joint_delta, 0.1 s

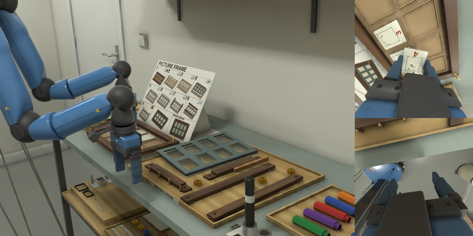R joints 26 9 104 0 -113 -48, 442 -394 941, 0 0 -100, 36 -93 0, 94. L joints -12 11 97 0 -108 -91, 491 130 915, 0 0 -100, -97 23 0, 55. Torso joints 761. Base. Camera 365 -1520 1470, 19 93 -31, 97 -22 -5

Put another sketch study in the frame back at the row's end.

L479523469503508436494 B500500500
